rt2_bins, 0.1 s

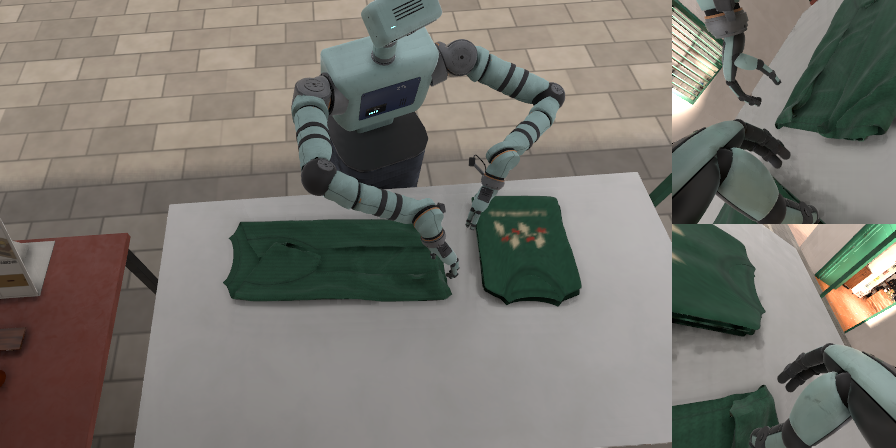R 594 -35 104, -7 -2 -100, 93 36 -7, 50, tips 13 8 104, 18 71 105, 4 71 105. L 484 127 91, 7 -6 -100, -68 73 -9, 51, tips 13 -7 105, 18 -71 105, 3 -71 105. Base. Camera 1006 -466 1284, -48 15 -87, 35 94 -4

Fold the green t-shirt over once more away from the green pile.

0 136 127 124 127 128 125 94 128 128 128 128 128 128 128 128 128 122 118 126 128 128 122 93 128 128 128 128 128 128 128 128 128 128 128 128
